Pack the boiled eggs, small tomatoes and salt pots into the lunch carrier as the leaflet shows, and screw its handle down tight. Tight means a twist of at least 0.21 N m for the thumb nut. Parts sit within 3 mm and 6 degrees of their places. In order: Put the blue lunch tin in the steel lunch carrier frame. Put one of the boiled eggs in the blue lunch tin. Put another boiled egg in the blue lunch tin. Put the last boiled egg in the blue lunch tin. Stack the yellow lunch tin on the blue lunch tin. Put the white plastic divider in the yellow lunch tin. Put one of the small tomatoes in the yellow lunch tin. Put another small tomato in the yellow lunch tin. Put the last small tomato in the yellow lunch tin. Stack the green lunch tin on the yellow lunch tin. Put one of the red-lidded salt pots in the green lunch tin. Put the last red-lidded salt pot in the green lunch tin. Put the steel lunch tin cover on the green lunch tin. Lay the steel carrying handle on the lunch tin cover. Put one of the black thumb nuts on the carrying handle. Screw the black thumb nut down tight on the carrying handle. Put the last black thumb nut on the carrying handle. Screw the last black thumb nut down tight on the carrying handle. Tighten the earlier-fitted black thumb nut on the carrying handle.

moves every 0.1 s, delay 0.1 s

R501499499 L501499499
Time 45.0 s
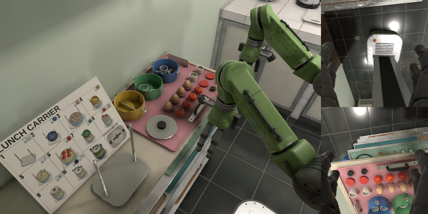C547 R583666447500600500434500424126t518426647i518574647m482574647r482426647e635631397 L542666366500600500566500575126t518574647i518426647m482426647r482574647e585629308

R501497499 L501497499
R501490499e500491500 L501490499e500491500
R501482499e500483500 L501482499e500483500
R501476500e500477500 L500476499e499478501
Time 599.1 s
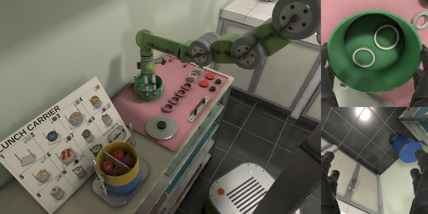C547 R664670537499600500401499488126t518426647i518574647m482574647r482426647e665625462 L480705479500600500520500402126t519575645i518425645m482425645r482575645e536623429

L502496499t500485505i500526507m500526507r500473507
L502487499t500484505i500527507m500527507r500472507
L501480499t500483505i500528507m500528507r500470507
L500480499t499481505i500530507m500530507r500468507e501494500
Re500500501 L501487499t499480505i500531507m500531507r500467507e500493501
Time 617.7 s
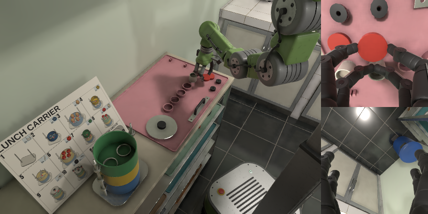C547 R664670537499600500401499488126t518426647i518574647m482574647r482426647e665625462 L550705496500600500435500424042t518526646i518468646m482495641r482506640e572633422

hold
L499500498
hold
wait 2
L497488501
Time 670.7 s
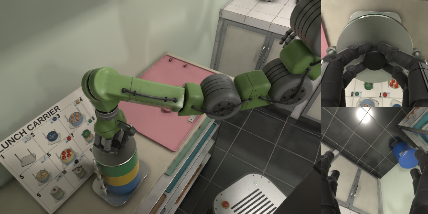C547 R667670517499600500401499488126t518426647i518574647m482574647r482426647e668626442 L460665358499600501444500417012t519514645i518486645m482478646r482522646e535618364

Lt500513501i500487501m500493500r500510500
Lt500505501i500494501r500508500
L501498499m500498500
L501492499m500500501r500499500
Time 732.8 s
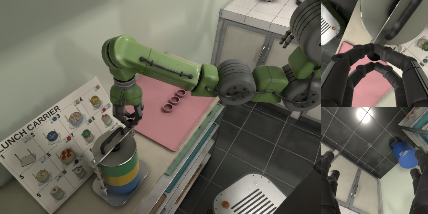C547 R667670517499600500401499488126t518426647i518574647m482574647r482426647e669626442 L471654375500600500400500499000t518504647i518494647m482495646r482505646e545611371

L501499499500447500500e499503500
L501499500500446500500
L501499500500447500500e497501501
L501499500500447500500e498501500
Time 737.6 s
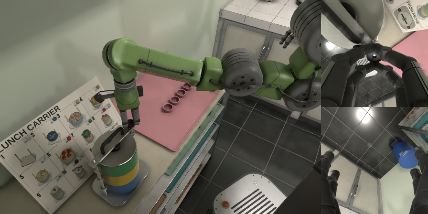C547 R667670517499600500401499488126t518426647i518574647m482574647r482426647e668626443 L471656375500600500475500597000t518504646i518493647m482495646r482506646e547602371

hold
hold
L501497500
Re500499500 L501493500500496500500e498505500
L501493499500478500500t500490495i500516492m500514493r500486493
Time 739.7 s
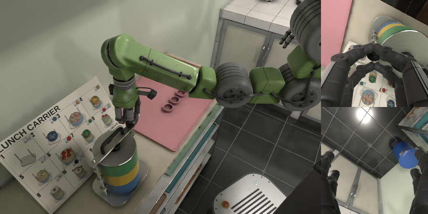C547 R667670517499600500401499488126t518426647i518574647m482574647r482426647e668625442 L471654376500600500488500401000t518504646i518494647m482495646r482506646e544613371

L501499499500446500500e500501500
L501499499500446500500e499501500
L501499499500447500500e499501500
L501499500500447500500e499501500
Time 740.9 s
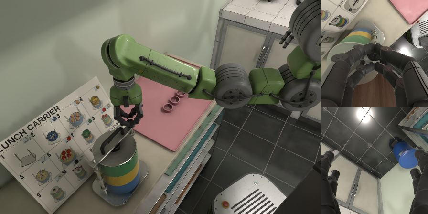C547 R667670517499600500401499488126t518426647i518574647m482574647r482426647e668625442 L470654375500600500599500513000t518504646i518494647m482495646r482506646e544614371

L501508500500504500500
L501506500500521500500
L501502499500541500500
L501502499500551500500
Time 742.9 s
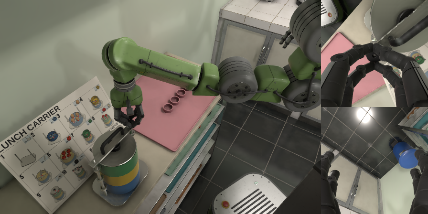C547 R667670517499600500401499488126t518426647i518574647m482574647r482426647e668625442 L471656375500600500401500488000t519503646i518493647m482495646r482506647e546609371

L501502499500554500500
L501502499500554500500
L501502500500554500500
L501501499500554500500
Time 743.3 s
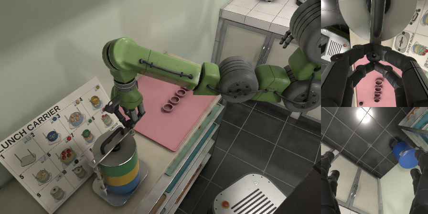C547 R667670517499600500401499488126t518426647i518574647m482574647r482426647e668625442 L471656375500600500420500561000t519503646i518493647m482495646r482506646e546608371

L501501499500550500500
L501501499500533500500
hold
hold
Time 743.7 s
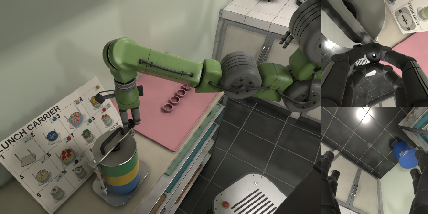C547 R667670517499600500401499488126t518426647i518574647m482574647r482426647e668625442 L471656375500600500473500596000t519503646i518493647m482495646r482506647e547605371

hold
L500497500
L500494500500496500500e497501500
L500494500500477500500t500491496i500517492m500514493r500486493
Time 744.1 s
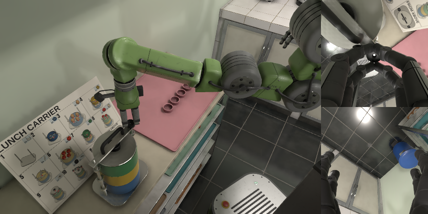C547 R667670517499600500401499488126t518426647i518574647m482574647r482426647e668625442 L471655375500600500475500597000t519503646i518493647m482495646r482506647e547604371

L501497499500456500500t500490495i500518491m500516492r500484492
L502498499501445500500i500519491
L502499499501442500500i500518491
L501499499500442500500
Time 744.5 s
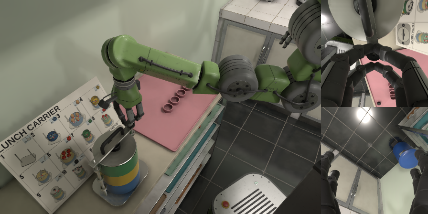C547 R667670517499600500401499488126t518426647i518574647m482574647r482426647e668626442 L471654375500600500424500565000t519504646i518493647m482495646r482506646e546608371

L501500499500442500500
L501500500500442500500
L501499500500441500500e498505500
L501499499500442500500
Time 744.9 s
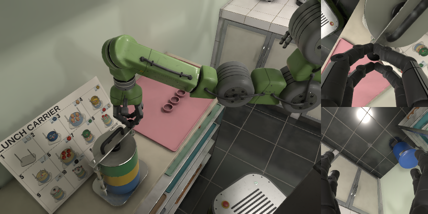C547 R667670517499600500401499488126t518426647i518574647m482574647r482426647e668626442 L471654376500600500401500487000t519504646i518493647m482495646r482506646e545613371

L501500499501442500500e498501500
L501500499501442500500e498500500
L501499499500442500500e499498500
L502499500500442500500e499500501
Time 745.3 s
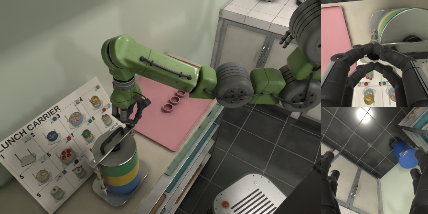C547 R667670517499600500401499488126t518426647i518574647m482574647r482426647e668625442 L471654376499600500443500418000t519504646i518493647m482495646r482506646e545613371

L502499500500442500500e499499500
L501500499500442500500e499500500
L501500499500446500500e498500500
L501504499501465500500
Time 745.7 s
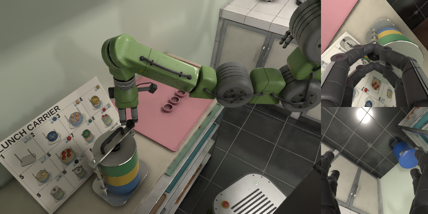C547 R667670517499600500401499488126t518426647i518574647m482574647r482426647e668625442 L471654376499600500523500403000t519504646i518493647m482495646r482506646e545613371

L501507499501490500500
Re500501500 L501505499500521500500e502497500
L501501500500545500500
L501501500500556500500
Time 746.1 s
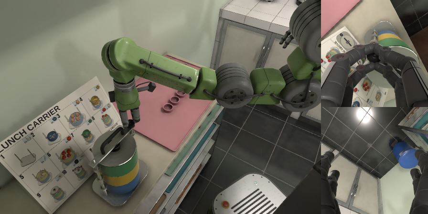C547 R667670517499600500401499488126t518426647i518574647m482574647r482426647e668625442 L471656376500600500523500403000t519502646i518494647m482495646r482506647e545614371

L501501500500558500500i500517491
L501501500500559500500i500518491m500517492
L501501500500559500500e501498500
L501501499500558500500e500503500
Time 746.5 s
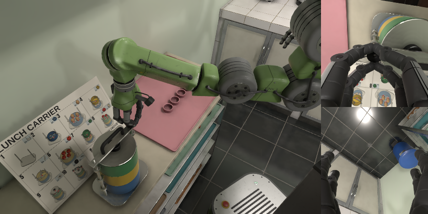C547 R667670517499600500401499488126t518426647i518574647m482574647r482426647e668626442 L471656376500600500443500418000t519503646i518493647m482495646r482506647e546609371

L501501499500558500500e500504500
L500501499500559500500
L501501499500559500500r500483491e501498500
L501501499500559500500e500502500
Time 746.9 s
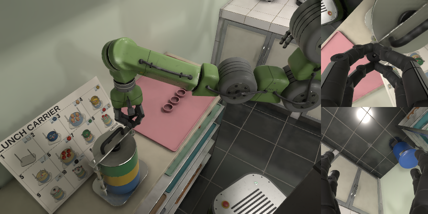C547 R667670517499600500401499488126t518426647i518574647m482574647r482426647e668626443 L471656376500600500401500486000t519503646i518493647m482495647r482506647e546610371

L501501499500559500500e500504500
L501501499500559500500e500502500
L501501499500558500500e500501500
L501501499500558500500e500500500
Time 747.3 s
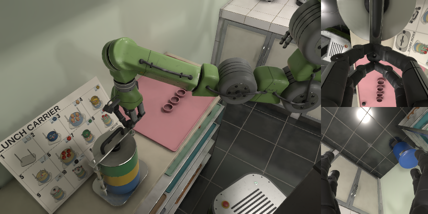C547 R667670517499600500401499488126t518426647i518574647m482574647r482426647e668626443 L471656375500600500423500564000t519503646i518493647m482495647r482506647e546610371

L500501499500555500500e500501500
L500501500500536500500
hold
L501501499501503500500
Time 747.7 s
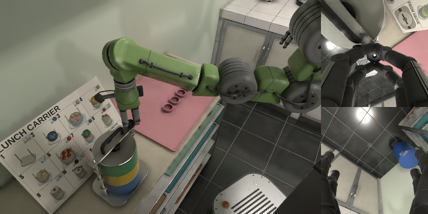C547 R667670517499600500401499488126t518426647i518574647m482574647r482426647e668626443 L471656375500600499475501597000t519503646i518493647m482495647r482506646e546610371

hold
hold
L500496500
L500492500500496500500
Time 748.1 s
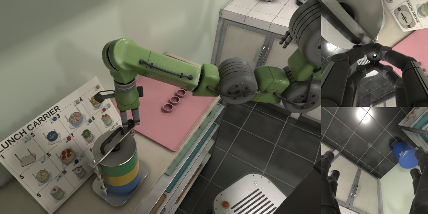C547 R667670517499600500401499488126t518426647i518574647m482574647r482426647e668626443 L471656375500600500476500597000t519503646i518493647m482495647r482506647e546610371

L500493500500479500500t499491496i500517492m500514493r500486493
L501496500500460500500t499490495i500518491m500516492r500484492
L502498500500450500500
L502499499500449500500t500490495
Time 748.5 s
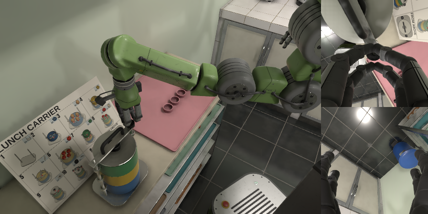C547 R667670517499600500401499488126t518426647i518574647m482574647r482426647e668626443 L471654375500600500442500581000t518504646i518493647m482495647r482506647e545610371

L501500499500448500500
L501500500500452500500m500515492e498503501
L501499503500469500500t500498497i500509494m500507495r500493495
L502499507t500512500i500493498m500491499r500508499
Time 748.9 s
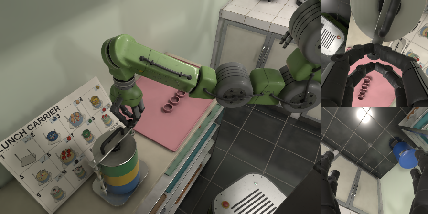C547 R667670517499600500401499488126t518426647i518574647m482574647r482426647e668626443 L471654376500600500403500525000t519504646i518493647m482495647r482506647e544613371

L503500509500498500500t500518500i500482499m500481500r500519500
L504500509t500517501i500481501m500480501r500519501
L503504506t500513500
L503510503t500506500
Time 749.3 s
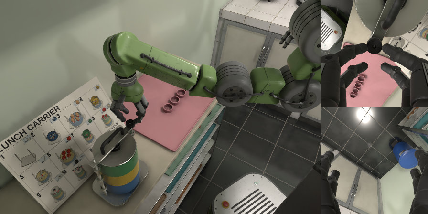C547 R667670517499600500401499488126t518426647i518574647m482574647r482426647e668626442 L472654379500600500402500520028t519522646i518478646m482478646r482522646e545614372

L502512500
L501511499
L501506499
hold
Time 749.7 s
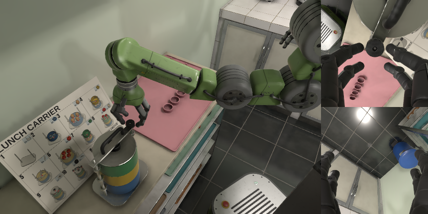C547 R667670517499600500401499488126t518426647i518574647m482574647r482426647e668626442 L472659380500600500402500520035t519526646i518475647m482474647r482526647e546617372

hold
hold
Lt500496500i500505500m500505500r500495500
hold
Lt500496500i500505500m500505500r500495500
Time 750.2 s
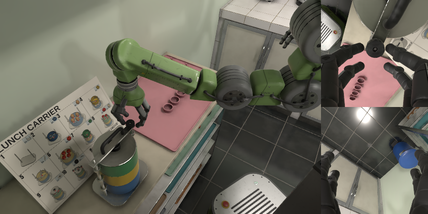C547 R667670517499600500401499488126t518426647i518574647m482574647r482426647e668626442 L472659380500600500402500521032t519524646i518476647m482476647r482524647e546617372

Lt500496500i500505500m500505500r500495500
Lt500496500i500505500m500505500r500495500
Lt500501500i500500499m500505500r500495500
Lm500505500r500495500
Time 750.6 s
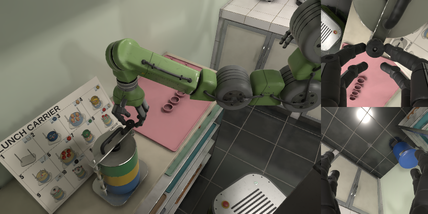C547 R667670517499600500401499488126t518426647i518574647m482574647r482426647e668626442 L472659380500600500402500521026t519521647i518479647m482482647r482518647e546617372

Lm500505500r500495500
Lm500505500r500495500
Li500499501m500505500r500495500
Lm500505500r500495500
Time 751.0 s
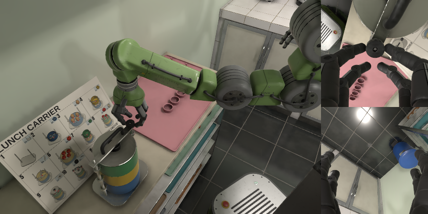C547 R667670517499600500401499488126t518426647i518574647m482574647r482426647e668626442 L472659380500600500402500521028t519523647i518479646m482487647r482512647e546617372

Lm500505500r500495500
Lm500505500r500495500
Lm500505500r500495500
Lt500490497i500515495m500512494r500488494
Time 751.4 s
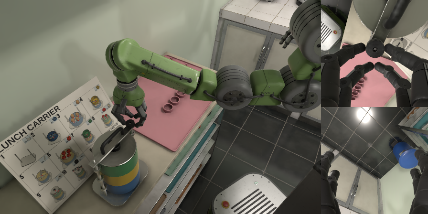C547 R667670517499600500401499488126t518426647i518574647m482574647r482426647e668626442 L472659380500600500402500521029t519523647i518478647m482492647r482507647e546617372

Lt500498500i500503499m500503499r500497499
Lt500499500i500503500m500504499r500496499
Lt500490496i500516494m500517492r500483492
Lt500480492i500529487m500529483r500471483
Lt500476489i500535482m500535476r500466476
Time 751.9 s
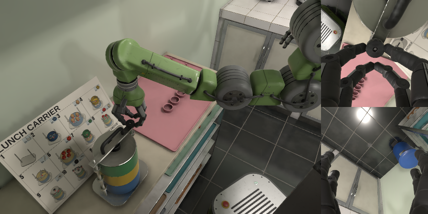C547 R667670517499600500401499488126t518426647i518574647m482574647r482426647e668626442 L472659380500600500402500521024t519521646i518481646m482494647r482505647e546617372

Li500533483m500534477
Lt500476489i500534482r500466476
Lm500534477r500466477
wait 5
L501499499500504500500
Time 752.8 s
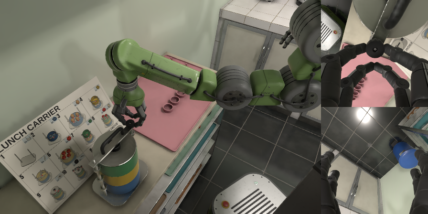C547 R667670517499600500401499488126t518426647i518574647m482574647r482426647e668626442 L472659380500600500402500521022t518519646i518482646m482495646r482504646e546617372

L502499499500510500500
L504499499500515500500
L504499499500517500500
L504499498500518500500
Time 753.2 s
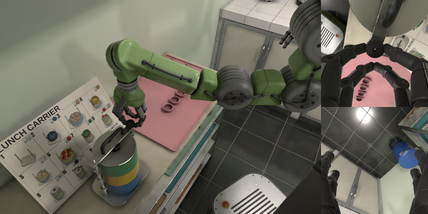C547 R667670517499600500401499488126t518426647i518574647m482574647r482426647e668626442 L473659380500600500405500532022t519519646i518482646m482495646r482504646e546616372

L504499498500518501500
L503499498500517501500
L503499498500517500500
L503499498500517500500
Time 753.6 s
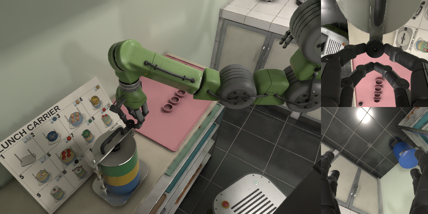C547 R667670517499600500401499488126t518426647i518574647m482574647r482426647e668626442 L474659379500600500417500555022t519519646i518482646m482495646r482504646e548616372

L503499498500517500500
L503499498500517500500
L503499497500518500500
L502498498500514500500
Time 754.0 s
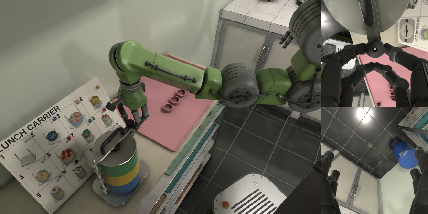C547 R667670517499600500401499488126t518426647i518574647m482574647r482426647e668626443 L474659378500600500432500574022t519519646i518482646m482495646r482504646e549614372

L502498499500507500500
L501499499
hold
hold
